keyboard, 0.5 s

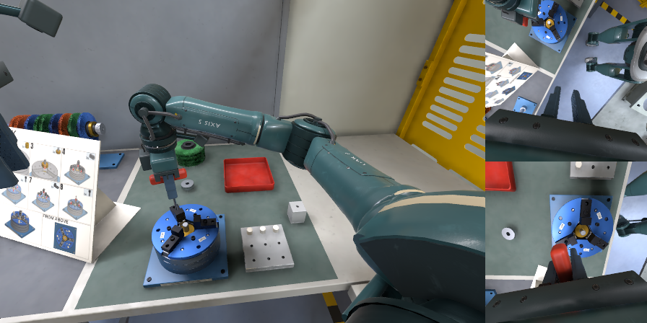R -167 351 392, -1 100 0, 35 0 -94, 17. L -248 137 187, 0 100 0, 37 0 -93, 22. Base. Head -37 34. Camera 516, 0 57 82, 100 0 0

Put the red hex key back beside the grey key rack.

R> d1 r11 q4 x17
